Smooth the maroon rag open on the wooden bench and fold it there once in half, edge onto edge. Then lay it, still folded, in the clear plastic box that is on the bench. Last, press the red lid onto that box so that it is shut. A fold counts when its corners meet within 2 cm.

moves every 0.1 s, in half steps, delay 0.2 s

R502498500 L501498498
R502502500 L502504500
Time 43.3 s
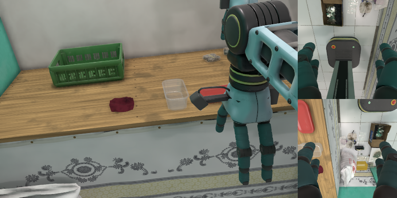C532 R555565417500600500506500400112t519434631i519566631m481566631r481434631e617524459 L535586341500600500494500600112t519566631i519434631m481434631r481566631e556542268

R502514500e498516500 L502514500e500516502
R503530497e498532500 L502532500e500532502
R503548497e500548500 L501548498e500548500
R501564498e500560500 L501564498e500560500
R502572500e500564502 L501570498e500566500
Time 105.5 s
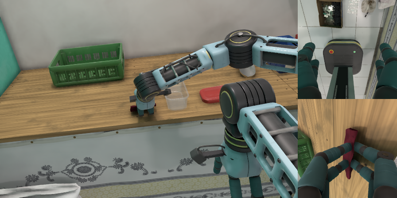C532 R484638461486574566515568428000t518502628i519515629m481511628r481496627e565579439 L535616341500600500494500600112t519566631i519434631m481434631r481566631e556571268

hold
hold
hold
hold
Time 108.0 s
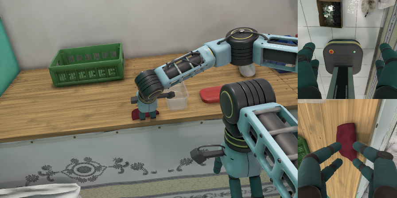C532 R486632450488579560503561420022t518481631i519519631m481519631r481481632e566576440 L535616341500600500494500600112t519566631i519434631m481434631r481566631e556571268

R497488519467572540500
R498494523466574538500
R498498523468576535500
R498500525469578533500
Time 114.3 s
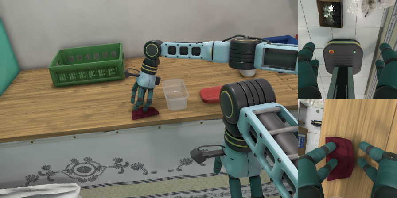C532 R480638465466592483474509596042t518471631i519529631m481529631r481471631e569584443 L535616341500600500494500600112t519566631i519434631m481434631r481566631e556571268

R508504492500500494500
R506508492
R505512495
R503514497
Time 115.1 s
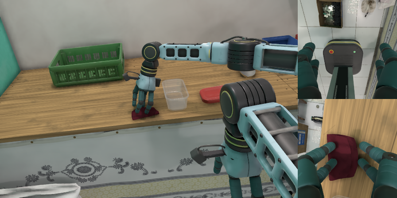C532 R481640463470594483475509596042t518471631i519529631m481529631r481471631e568585442 L535616341500600500494500600112t519566631i519434631m481434631r481566631e556571268

R503504497502500500500
R503504497504500501500t500506500i500494500m500495500r500506500
R502502500503500503500t500503499i500496499m500496499r500504499
R503502503499500504500t500512497i500482495m500482496r500518496
R501500506495500505500t500521492i500468486m500467487r500531487
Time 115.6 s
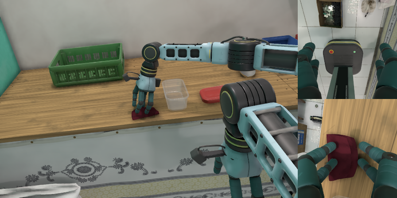C532 R481640464469594485475507596035t518474631i519526631m481528631r481474631e569585442 L535616341500600500494500600112t519566631i519434631m481434631r481566631e556571268

R502500508494500508500t500527488i500461479m500460479r500539479
R502496508494500508500t500522490i500470482m500469482r500530482
R504496509494502508500t500513495i500484492m500481490r500519490
R502496508492502508500t500493504i500510507m500507505r500494505
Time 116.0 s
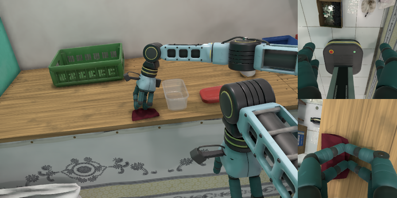C532 R481641465467593482474509596000t518492625i519501622m481505624r481495624e569586443 L535616341500600500494500600112t519566631i519434631m481434631r481566631e556571268

R502498508t500490506i500516509m500513507r500487507
R501498506495500505500i500515507
R502496501497500503500t500495502r500491503
Ri500505501m500507502
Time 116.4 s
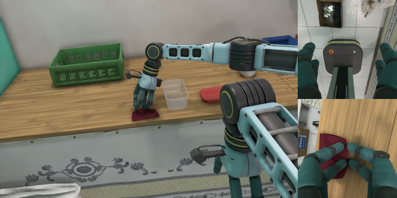C532 R481640466463591479475512596014t518483631i519513630m481512629r481486630e570586443 L535616341500600500494500600112t519566631i519434631m481434631r481566631e556571268

Rm500507502
Rm500507502
Rm500507502
Rm500507502
Rm500507502
R502498500m500508503
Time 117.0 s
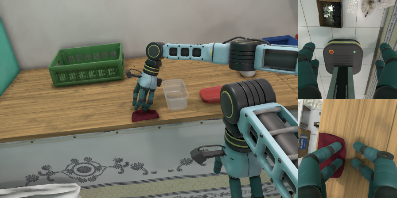C532 R481640466463590479475512596020t518482631i519518631m481516630r481482631e569586443 L535616341500600500494500600112t519566631i519434631m481434631r481566631e556571268

R502486500502498500500
R501472498506492500500t500497500i500504500m500512502r500496500
R501464496516476500500m500511501
R502464493528460497500t500495500i500505500m500504499r500494500e492474494
R504468491536448495500m500499499r500496500e489474488
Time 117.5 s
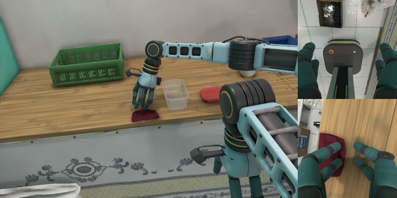C532 R480637466464591480471510595025t518480631i519520631m481526632r481480631e569585443 L535616341500600500494500600112t519566631i519434631m481434631r481566631e556571268

R506474490540442494500m500497499
R507476488539440492500
R508480483541438491500
R509484479538436488500
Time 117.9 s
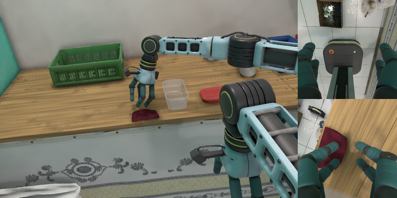C532 R481633465471595488445493583031t518476631i519523631m481525631r481476631e568581442 L535616341500600500494500600112t519566631i519434631m481434631r481566631e556572268

R509488477538436486500
R510492475535436485500
R508494475535436483500
R510494473532434481500
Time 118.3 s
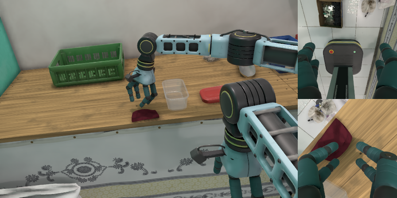C532 R482632463479598500420483558031t518476631i519524631m481525631r481476631e568579442 L535616341500600500494500600112t519566631i519434631m481434631r481566631e556572268

R510494473530434480500
R510496475529434476500
R510496475528436474500
R510496475526436473500
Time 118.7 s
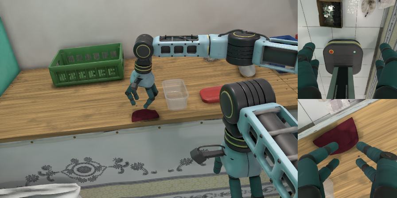C532 R483631459487599510404485524031t518476631i519524631m481525631r481476631e566579440 L535616341500600500494500600112t519566631i519434631m481434631r481566631e556572268

R508496475524440473500
R508498482518454481500
R505498488
R503498495505488495500
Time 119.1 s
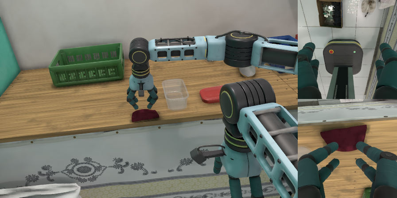C532 R484631456496598520400497491031t518476631i519524631m481525631r481476631e563578437 L535616341500600500494500600112t519566631i519434631m481434631r481566631e556572268

hold
hold
hold
R503524497t500497500i500503500m500502500r500498500
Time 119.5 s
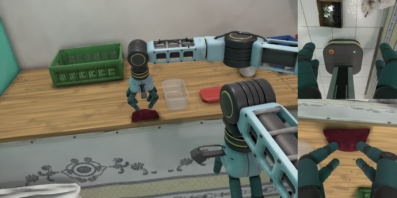C532 R484631456497597522401500486031t518476631i519524631m481525631r481476631e563578437 L535616341500600500494500600112t519566631i519434631m481434631r481566631e556572268

R503548497500502500500
R504560499r500498500
R502554500
R502534500
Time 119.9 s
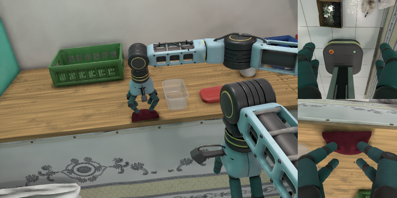C532 R484636456497597522401500486036t518474631i519526631m481526631r481474631e562580436 L535616341500600500494500600112t519566631i519434631m481434631r481566631e556572268

hold
hold
Rt500505500i500495500m500494500r500505500
hold
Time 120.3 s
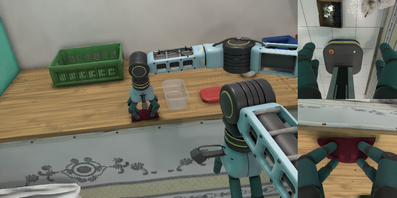C532 R484641456497597522401500487037t518473631i519526631m481527631r481474631e562582436 L535616341500600500494500600112t519566631i519434631m481434631r481566631e556572268

Rt500505500i500495500r500505500
Rt500505500i500495500m500494500r500505500
Rt500505500i500495500m500494500r500505500
Rt500505500i500495500m500494500r500505500
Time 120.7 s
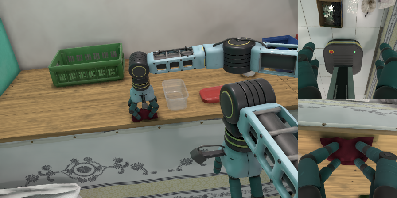C532 R484641456497597522401500487026t518479631i519522631m481520631r481479631e562582436 L535616341500600500494500600112t519566631i519434631m481434631r481566631e556572268

Rt500505500i500495500m500494500r500505500
Rt500505500i500495500m500494500r500505500
Rt500505500i500495500m500494500r500505500
Rt500505500i500494500m500494500r500505500
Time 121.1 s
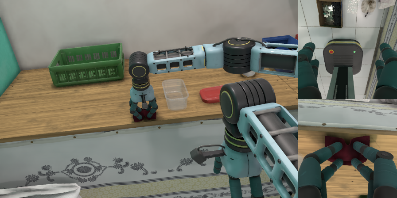C532 R484641456497597522401500487015t518485631i519516631m481513631r481485631e562582436 L535616341500600500494500600112t519566631i519434631m481434631r481566631e556572268

Rt500505500i500494500m500494500r500505500
Rt500505500i500494500m500494500r500505500
Rt500505500i500494500m500494500r500505500
Rt500505500i500494500m500494500r500505500
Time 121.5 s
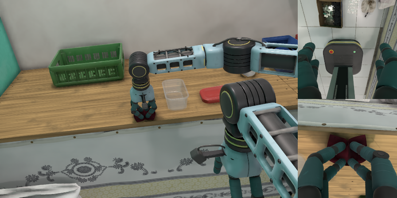C532 R484641456497597522401500487004t518491631i519511632m481507632r481490631e562582436 L535616341500600500494500600112t519566631i519434631m481434631r481566631e556572268

Rt500506499i500493499m500494499r500506499
Rt500502499i500497499r500508499
hold
Rt501503499i500495498
Rt501514494i500480491m500479489r500519490
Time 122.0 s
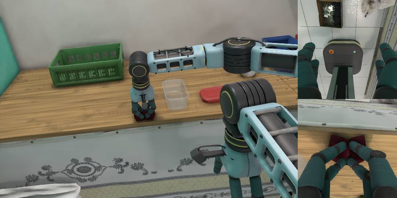C532 R484641456497598522401500487002t518492632i519510633m481506633r481491633e562582436 L535616341500600500494500600112t519566631i519434631m481434631r481566631e556572268

Rt500523487i500466479m500466476r500533477
Rt500529480i500458467m500457464r500541466
hold
Rr500538469
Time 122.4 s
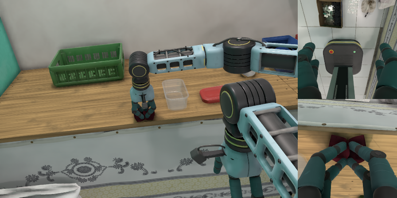C532 R484641456497598522401500487000t518493632i519509632m481504632r481495632e562582436 L535616341500600500494500600112t519566631i519434631m481434631r481566631e556572268

hold
Ri500459468m500460465
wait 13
R504484499
R505466503
R507440513
R513420526
R516410537
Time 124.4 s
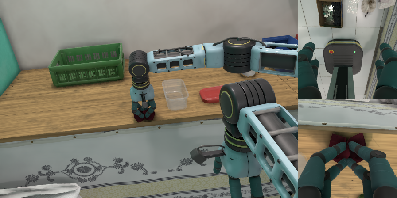C532 R484638456497597522401500487000t518492631i519509632m481504632r481495631e563581437 L535616341500600500494500600112t519566631i519434631m481434631r481566631e556572268

R517410543
R515432533
hold
R506482507
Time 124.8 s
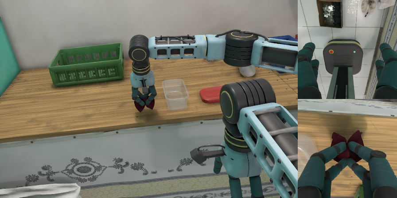C532 R486625462497598522401500487000t518492631i519509632m481504632r481495631e564576438 L535616341500600500494500600112t519566631i519434631m481434631r481566631e556572268

hold
hold
hold
R504484499500486498500
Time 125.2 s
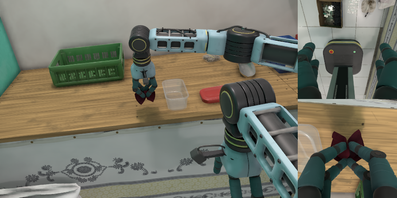C532 R487622463497597522401500487000t518492631i519509632m481504632r481495631e564575438 L535616341500600500494500600112t519566631i519434631m481434631r481566631e556572268

R504472499497470495500
R511466503496458493500
R518468508494452491500
R528476511494450493500
